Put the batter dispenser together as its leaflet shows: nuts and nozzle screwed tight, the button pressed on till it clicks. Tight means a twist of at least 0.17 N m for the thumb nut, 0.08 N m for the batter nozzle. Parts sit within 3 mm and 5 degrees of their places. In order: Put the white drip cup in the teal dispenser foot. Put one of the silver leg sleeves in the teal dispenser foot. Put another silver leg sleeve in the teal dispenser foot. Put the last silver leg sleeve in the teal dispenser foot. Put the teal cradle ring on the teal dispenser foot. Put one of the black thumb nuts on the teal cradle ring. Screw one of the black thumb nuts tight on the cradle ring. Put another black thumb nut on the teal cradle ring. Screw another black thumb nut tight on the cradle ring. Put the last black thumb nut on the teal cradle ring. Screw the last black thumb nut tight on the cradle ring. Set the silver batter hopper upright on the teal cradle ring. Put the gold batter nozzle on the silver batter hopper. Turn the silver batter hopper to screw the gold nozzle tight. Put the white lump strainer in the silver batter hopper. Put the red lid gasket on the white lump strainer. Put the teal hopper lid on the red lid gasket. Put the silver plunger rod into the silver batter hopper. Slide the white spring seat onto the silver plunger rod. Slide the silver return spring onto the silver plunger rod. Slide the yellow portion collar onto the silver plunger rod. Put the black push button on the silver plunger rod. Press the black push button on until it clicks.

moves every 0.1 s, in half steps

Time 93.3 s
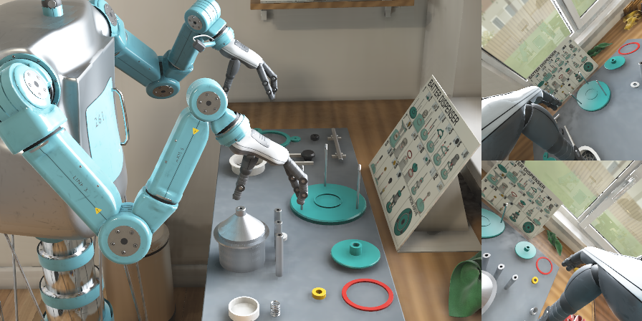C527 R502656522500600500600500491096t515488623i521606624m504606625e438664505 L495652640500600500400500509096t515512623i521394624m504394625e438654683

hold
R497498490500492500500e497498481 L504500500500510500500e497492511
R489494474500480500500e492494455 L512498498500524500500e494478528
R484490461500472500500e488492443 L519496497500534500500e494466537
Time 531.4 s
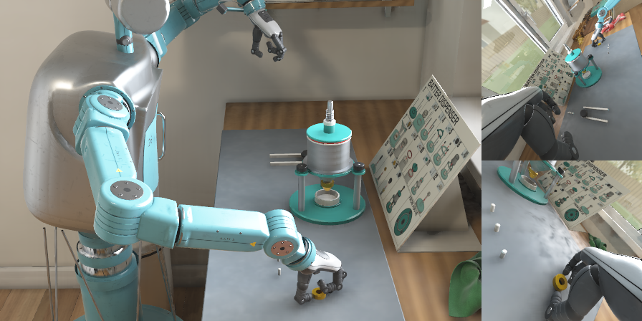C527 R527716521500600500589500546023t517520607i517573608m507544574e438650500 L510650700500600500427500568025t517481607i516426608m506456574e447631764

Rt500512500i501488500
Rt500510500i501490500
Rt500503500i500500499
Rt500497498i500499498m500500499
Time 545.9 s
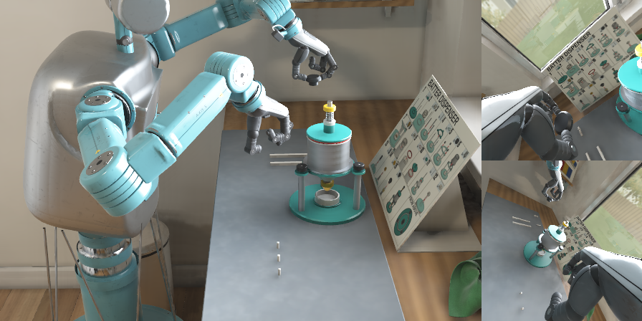C527 R504650556500600500579500561025t517519606i517574608m506543574e437635499 L537649658498600500400498492021t517478607i517429607m506455563e489619725

L504428435501508502500
L510450416500508500500
L513472400500508500500
L512488394500508500500
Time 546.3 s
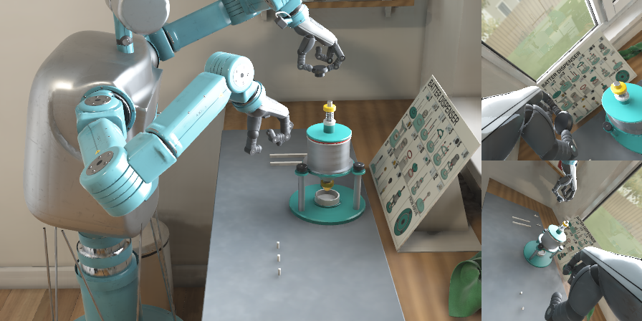C527 R504650556500600500579500561025t517519606i517574608m506543574e437635499 L539640640497600500400497497021t517478607i517429607m506455563e492613708

L512498394500508500500e508484403
L512500399498506501500
L509498401497506499500
L507504406499506498500
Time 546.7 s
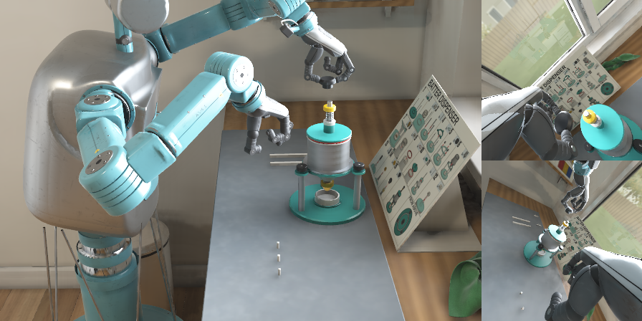C527 R504650556500600500579500561025t517519606i517574608m506543574e437634499 L541639618496600500400496502021t517478607i517429607m506455563e493610687

L505514432499504498500e492498437
L503524462e493494470
L502518487499502498500
L501506497
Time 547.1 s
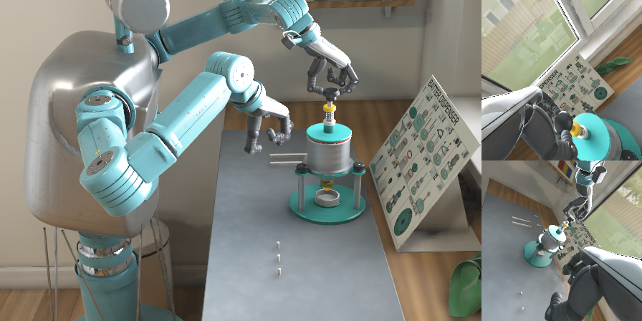C527 R504650556500600500579500561025t517519606i517574608m506543574e437635499 L542643611497600500400497504021t517478607i517429607m506455563e492610678

hold
hold
L500506500502500504500
L498512501504500507500
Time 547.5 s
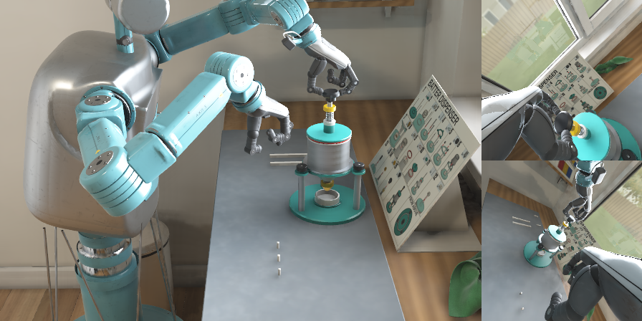C527 R504650556500600500579500561025t517519606i517574608m506543574e437635499 L542644611495600501400495504021t517478607i517429607m506455563e492610678

L497516499
L497516499503500501500
hold
L500504500
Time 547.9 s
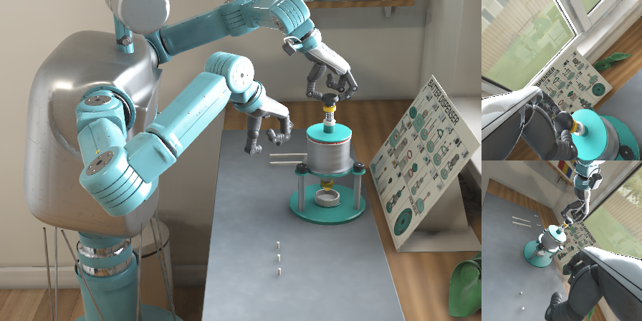C527 R504650556500600500579500561025t517519606i517574608m506543574e437635499 L541646611494600503400494504021t517478607i517429607m506455563e492612677

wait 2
Lt500496499i501505499
Lt500500501i500501500
Lt500501500i500499500
Lt500502500i500498500
Lt500503500i500498500
Lt499503500i500497500
Lt498507502i499493501m500501504
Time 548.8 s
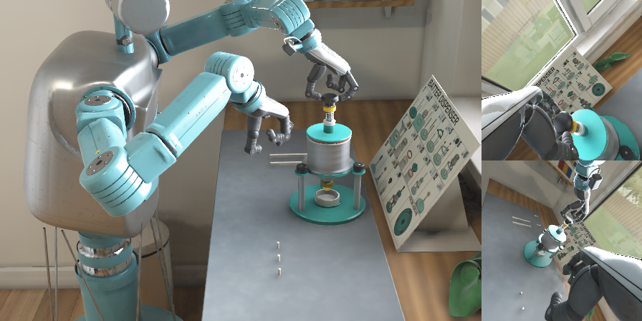C527 R504650556500600500579500561025t517519606i517574608m506543574e437635499 L541646611494600503400494504026t517481607i517426608m506455563e492612677

Lt499505501i499494501m500502507
Lt500503501m500502508
Lm500500506
R512506505 L500494500m500499504
